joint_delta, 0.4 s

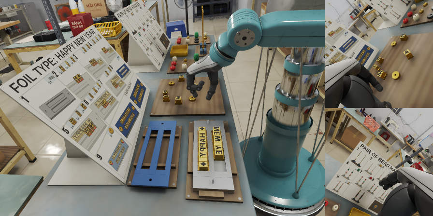R joints 41 8 -35 118 8 -114 38, 464 -89 320, 0 0 -100, 100 0 0, 96, tips 15 -12 123, 21 106 124, 4 106 125. L joints -25 7 16 119 -153 58 157, 299 309 56, 0 0 -100, -99 16 0, 14, tips 15 -26 124, 15 -67 125, 6 -44 74. Torso joints 426. Base. Camera 170 821 379, 38 -73 -56, -92 -38 -13

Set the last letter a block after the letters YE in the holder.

R501499500500500499500500 L545490436491463525491501t500500500i500500500m500500500 B500500500
